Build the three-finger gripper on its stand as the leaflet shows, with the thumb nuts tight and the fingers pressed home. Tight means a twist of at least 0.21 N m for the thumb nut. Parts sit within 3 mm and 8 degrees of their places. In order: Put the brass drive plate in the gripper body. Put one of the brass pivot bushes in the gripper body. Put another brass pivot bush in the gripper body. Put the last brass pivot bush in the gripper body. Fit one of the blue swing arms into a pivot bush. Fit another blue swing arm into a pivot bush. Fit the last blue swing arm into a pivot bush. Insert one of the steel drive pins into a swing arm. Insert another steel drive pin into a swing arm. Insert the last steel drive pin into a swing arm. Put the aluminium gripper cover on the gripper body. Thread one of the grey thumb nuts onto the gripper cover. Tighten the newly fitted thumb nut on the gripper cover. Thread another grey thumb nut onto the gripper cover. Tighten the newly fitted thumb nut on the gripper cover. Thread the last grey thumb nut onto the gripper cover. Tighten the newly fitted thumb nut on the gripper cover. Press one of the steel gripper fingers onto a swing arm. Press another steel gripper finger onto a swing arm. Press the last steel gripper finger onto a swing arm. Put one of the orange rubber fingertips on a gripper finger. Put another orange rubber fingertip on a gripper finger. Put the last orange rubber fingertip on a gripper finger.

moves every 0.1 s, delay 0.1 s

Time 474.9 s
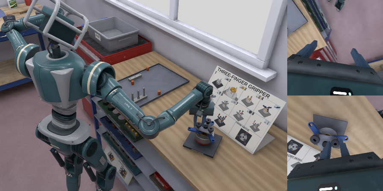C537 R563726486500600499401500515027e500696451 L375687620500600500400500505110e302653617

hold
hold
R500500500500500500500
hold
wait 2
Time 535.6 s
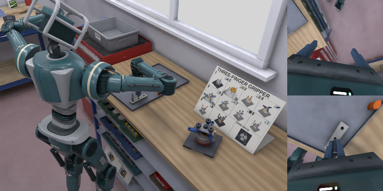C537 R487743577501600501599499489011e524684512 L375688620500600500400500505110e303654617

R501478500
R503470498
R508465494
R518468487
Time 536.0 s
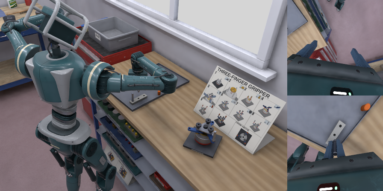C537 R488732577501600501599499489011e524681511 L375688620500600500400500505110e303654617

R527474480
R533484474500501500500
R536492471500502500500
R537497470499503500500
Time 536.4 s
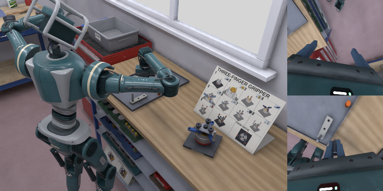C537 R501722567501600502599500488011e525676498 L375688620500600500400500505110e303654617

R537498471499504500500
R537498472500504500500
R538497472500504500500
R538497471500504500500
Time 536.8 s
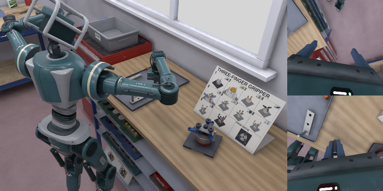C537 R517721554500600501598500483011e522673481 L375688620500600500400500505110e302654617

R538497471500504499500
R537497472500504499500
R536497472499504500500e491500482
R537496472499504500500
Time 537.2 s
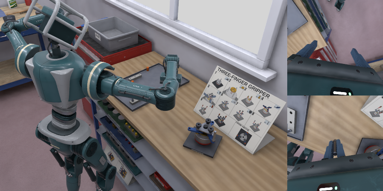C537 R534720541500600502597500477011e517671468 L375688620500600500400500505110e302654617

R538495473500504500500
R538496473500504499500
R537497473500504499500
R538497472500504500500
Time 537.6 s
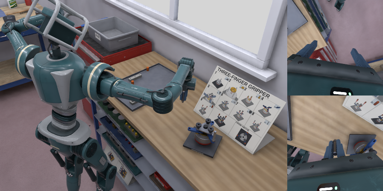C537 R550718528500600501596500471011e514670463 L375687620500600500400500505110e303654617

R538497472500504500500
R537498471500504499500
R536498471499503499500
R536498471499503499500
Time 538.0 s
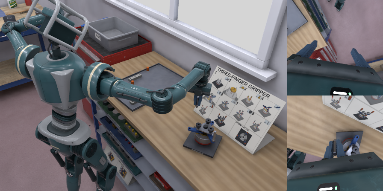C537 R567717515500600501594500465011e514670462 L375688620500600500400500505110e303654617

R535499471500504500500
R531506475
R526515480500501499500
R516521489
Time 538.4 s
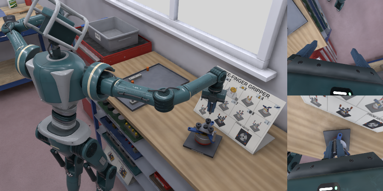C537 R580718504500600502592501461011e516671466 L375688620500600500400500505110e303654617

R506521497
R501516500
R500509500
R499504501
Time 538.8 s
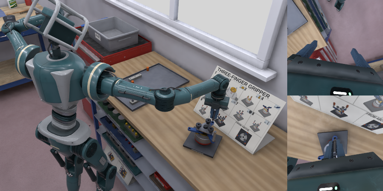C537 R584726501501600501592500461011e517671467 L375688620500600500400500505110e303654617

hold
R500500500
hold
hold
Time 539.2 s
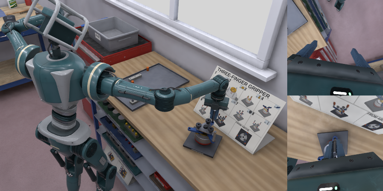C537 R584728501501600501592500461011e517671467 L375688620500600500400500505110e303654617

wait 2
R501500501
hold
R501500501
R501501500
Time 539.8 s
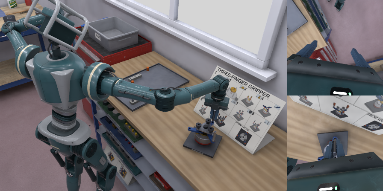C537 R585728502501600501592500461011e517672468 L375688620500600500400500505110e303654617

R500503500
R500504500
R500503500
R500502500
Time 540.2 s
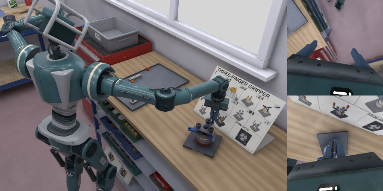C537 R585729502501600501592500461011e517672468 L375688620500600500400500505110e303654617

R500501500
R500501500
R500502500
R500502500
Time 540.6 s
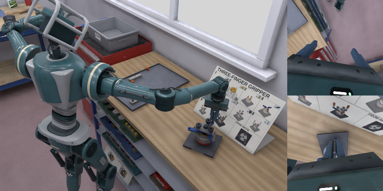C537 R585730502501600501592500461011e517672468 L375688620500600500400500505110e303654617

hold
R500502500
R500504500
R500505500
R501504500
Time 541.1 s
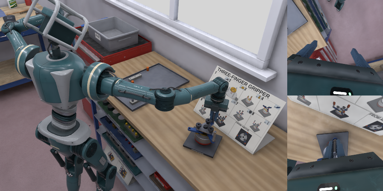C537 R585731502501600501592500461011e517672468 L375688620500600500400500505110e303654617

R501502500
R501502500
R501502500
R501502500
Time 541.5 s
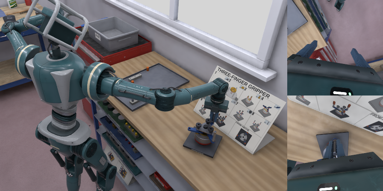C537 R585732502501600501592500461011e517672468 L375688620500600500400500505110e303654617

R502503500
R502504500
R502505500
R502506500
R502507500
R502508500
R502501500500500500500
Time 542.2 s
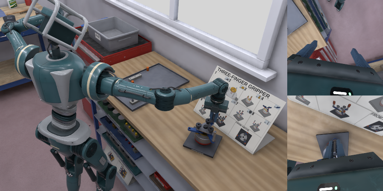C537 R585732502500600501592500461011e518672469 L374688620500600500400500505110e303654617

hold
hold
hold
hold
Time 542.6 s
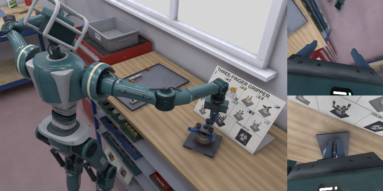C537 R585732502500600501592500461011e518672469 L375688620500600500400500505110e303654617

hold
R501501500
hold
hold
hold
R500500500
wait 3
R500501500500500500519
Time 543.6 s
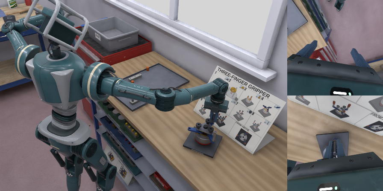C537 R585732502501600501592500461011e517672468 L375688620500600500400500505110e303654618

hold
R500500500
hold
hold
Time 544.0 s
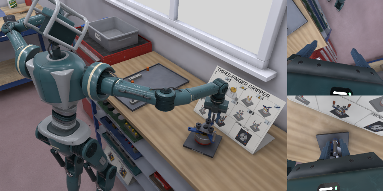C537 R585732502501600501592500461030e517672468 L375688620500600500400500505110e303654618

hold
R501498501
R501494501
R501486501
R500478500
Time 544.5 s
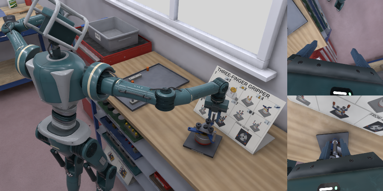C537 R585731502501600501592500461030e518672469 L375688620500600500400500505110e303654617

R500470499
R498464501
R491463505500498500500
R482467511500497500500
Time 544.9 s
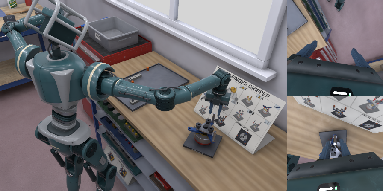C537 R585718502501600501592500461030e517671468 L375688620500600500400500505110e303654618

R472480517500496500500
R463494522500495500500
R461503525500495501500
R461506526500495501500
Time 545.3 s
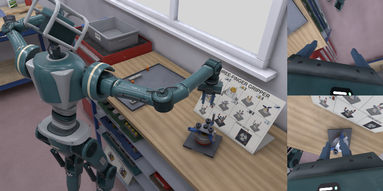C537 R575709508501600501594499466030e514669463 L375688620500600500400500505110e303654618

R461506526500494501500
R460506526500494501500
R460506526500495501500
R462506526500495501500e502504502
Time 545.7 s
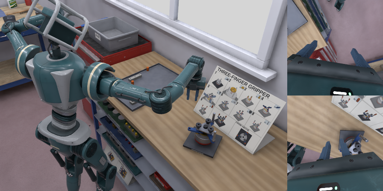C537 R556711521501600501597499475030e512668460 L375688620500600500400500505110e303654618

R461505526501495501500
R460504526501495500500
R460503525500494500500
R460503525500494501500
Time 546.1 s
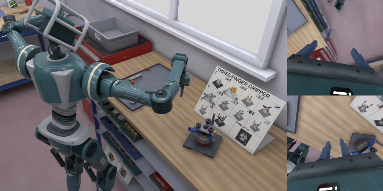C537 R538713532501600501598499482030e514669462 L375687620500600500400500505110e303654618

R460504525500495501500
R460505524500495501500
R460506524500494501500
R460506525500494500500
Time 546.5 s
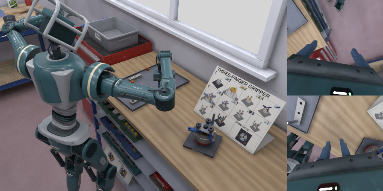C537 R520715544501600501600500491030e518671469 L375687620500600500400500505110e303654618

R460505526500495500500e512508533
R460505526500495501500
R460505526500494501500
R460506526500494500500e507509544
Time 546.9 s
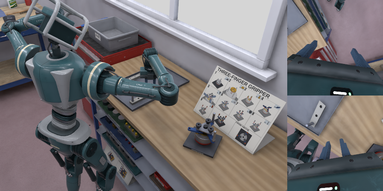C537 R503717555500600501600500499030e523676484 L375687620500600500400500505110e303654618

R461508525501495500500
R464513523501495500500
R471524519500495500500
R479534515500495500500
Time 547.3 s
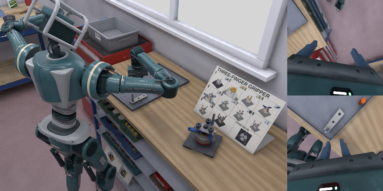C537 R485721566501600501600499508030e525681503 L375688620500600500400500505110e303653617

R488539508500497501500
R496538504e498512502
R499532502
R500524501
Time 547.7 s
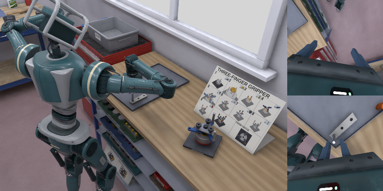C537 R479735571500600501599500512030e523688510 L375688620500600500400500505110e303654617

R500516500
R500509499
R500504499
hold
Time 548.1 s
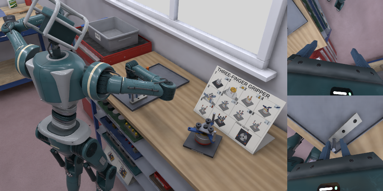C537 R479745571500600501599500512030e523690510 L375687620500600500400500505110e303654617

R500500500
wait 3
R499501499
R498502499
R498502499
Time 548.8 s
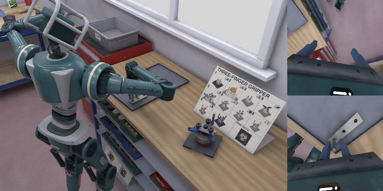C537 R479746571500600501599500512030e523691509 L375688620500600500400500505110e303654618

R498503499
R498504499
R498505499
R499505500
